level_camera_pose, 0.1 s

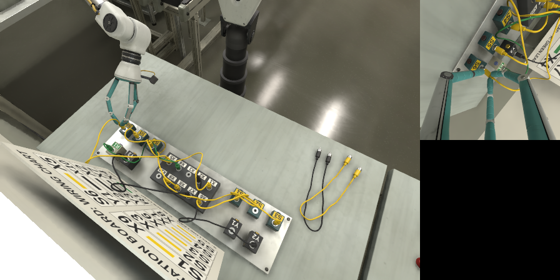R -323 608 387, -28 66 -70, -28 -75 -59, 15, tips 0 -22 199, 8 4 200, -8 6 200. Base. Camera 688, -2 89 46, 100 2 0
R419652347472566430472425441015t500500500i500500500m500500500 B500500500

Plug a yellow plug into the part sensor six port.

R419654347472566430472425440000t500501500i494498498m506498498
